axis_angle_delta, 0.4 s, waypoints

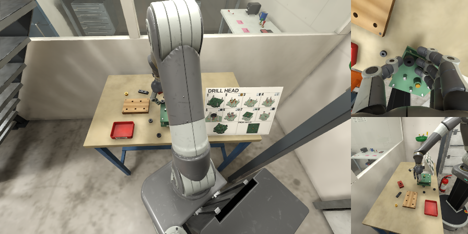R 528 -171 127, 0 0 -100, -16 -99 0, 31, tips 0 -28 176, 30 26 178, 0 27 178, -30 26 178. Base. Head -36 55. Camera -2 114 795, 46 -34 -82, -59 -81 0

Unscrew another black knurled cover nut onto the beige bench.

position: 0.0 0.0 0.0; rotation: 0.00 0.00 -1.00 51.0; gripper: 3.1; thumb: 0.0 0.0 0.0; index: 0.0 -0.1 -0.1; middle: 0.0 0.0 0.0; ring: 0.0 0.0 0.0
base: 0.0 0.0 0.0
